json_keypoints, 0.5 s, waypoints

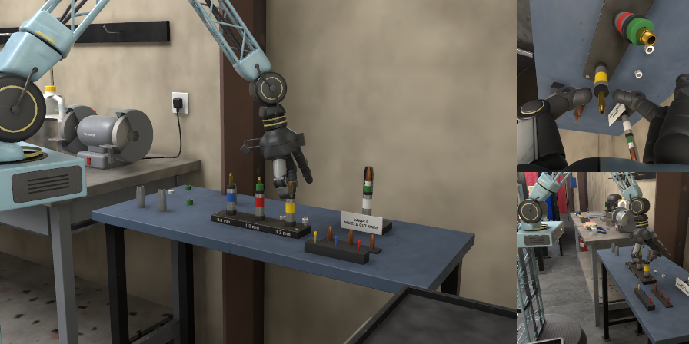R 674 -234 104, 15 -17 -97, 85 52 4, 30, tips 0 -28 157, 30 118 163, 0 25 160, -30 117 163. Camera -339 -1160 449, 68 70 -20, 72 -69 0
{"arm": {"points": [655.8, -213.9, 220.8, 652.0, -247.0, 102.8, 695.0, -220.8, 104.8], "thumb": [0.0, -28.4, 157.5], "index": [30.3, 117.7, 162.8], "middle": [0.0, 25.3, 160.4], "ring": [-30.3, 117.2, 163.0]}}

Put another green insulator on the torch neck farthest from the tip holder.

{"arm": {"points": [655.6, -212.9, 235.8, 649.9, -247.2, 117.7, 696.7, -218.6, 119.9], "thumb": [0.0, -30.2, 158.5], "index": [30.3, 125.4, 156.8], "middle": [0.0, 27.7, 160.4], "ring": [-30.3, 124.1, 157.6]}}
